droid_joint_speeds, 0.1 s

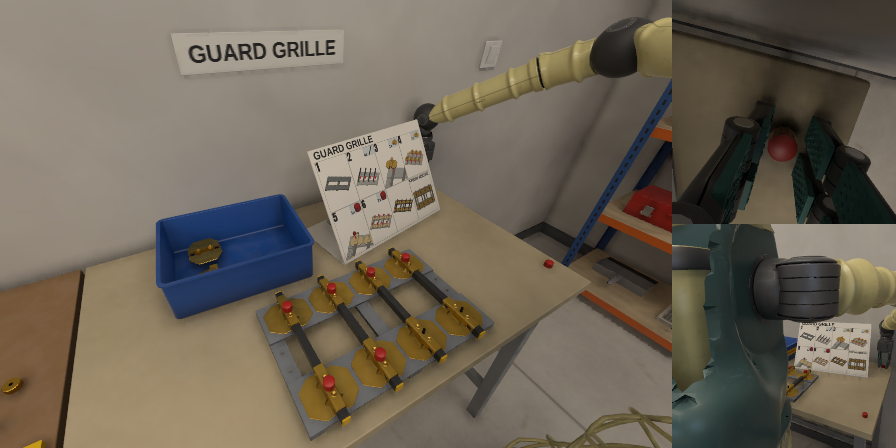R joints 88 36 56 59 109 60 -152, 919 -404 21, 0 0 -100, -18 -98 0, 26. Torso joints 752. Base. Camera 275 468 555, 64 -50 -58, -60 -80 1

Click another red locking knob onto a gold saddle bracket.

[0.00, 0.00, 0.00, 0.00, 0.00, 0.00, 0.00, 1.00, 0.000, 0.000, 0.000, 0.00]
